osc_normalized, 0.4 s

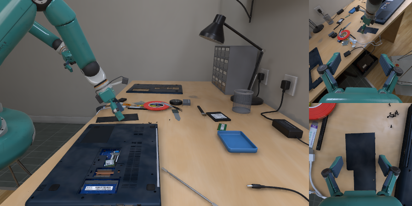R 526 -255 15, 42 -25 -88, -52 -86 -1, 89. L 497 89 197, 18 -87 -46, -95 -2 -32, 96. Camera 140 -926 300, 62 73 -29, 76 -65 0

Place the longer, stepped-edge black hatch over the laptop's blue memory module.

[0.001, -0.005, -0.042, 0.000, 0.000, 0.000, -0.85, 0.000, 0.000, 0.000, 0.000, 0.000, 0.000, -1.00]
